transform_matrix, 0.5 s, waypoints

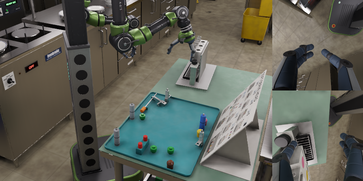R 426 -198 1072, -17 13 -98, -76 62 21, 117, tips 0 -67 146, 12 68 147, -12 68 147. L 249 228 911, 19 1 -98, -98 -4 -19, 20, tips 0 19 145, 12 -18 147, -12 -18 147. Base. Camera -266 -1610 1772, 25 82 -51, 96 -29 0
right matrix: -0.631 -0.757 -0.168 0.426 -0.776 0.618 0.128 -0.198 0.007 0.211 -0.977 1.072; gripper: 0.117; thumb: 0.000 -0.067 0.146; index: 0.012 0.068 0.147; middle: -0.012 0.068 0.147
left matrix: 0.040 -0.980 0.194 0.249 -0.999 -0.040 0.008 0.228 -0.001 -0.195 -0.981 0.911; gripper: 0.020; thumb: 0.000 0.019 0.145; index: 0.012 -0.018 0.147; middle: -0.012 -0.018 0.147
base: 0.000 0.000 0.000

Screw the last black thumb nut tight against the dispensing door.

right matrix: -0.632 -0.758 -0.162 0.429 -0.775 0.619 0.125 -0.201 0.006 0.205 -0.979 1.083; gripper: 0.126; thumb: 0.000 -0.083 0.140; index: 0.012 0.068 0.146; middle: -0.012 0.067 0.147
left matrix: 0.040 -0.980 0.194 0.249 -0.999 -0.039 0.009 0.228 -0.001 -0.194 -0.981 0.911; gripper: 0.021
